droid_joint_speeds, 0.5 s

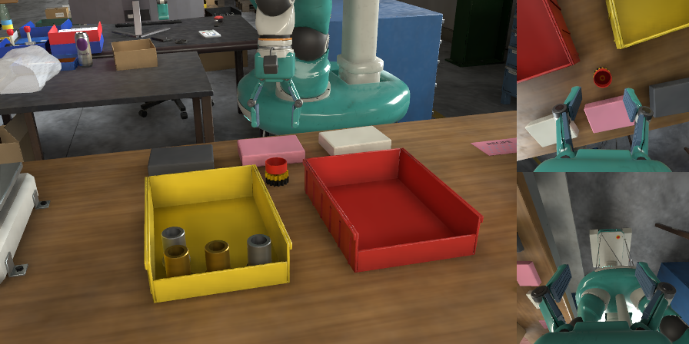R joints -45 39 69 -14 87 47, 430 82 266, 0 0 -100, 0 -100 0, 96. L joints 60 5 102 -15 48 17, 244 606 131, 5 13 -99, 94 -34 0, 66. Torso joints 530. Camera 451 1553 484, -16 -89 -43, -98 19 -3

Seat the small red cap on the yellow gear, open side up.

[0.00, 0.00, 0.00, 0.00, 0.00, 0.00, 0.00, -0.02, -0.04, -0.05, 0.01, 0.10, -0.01, 0.32, 0.000]
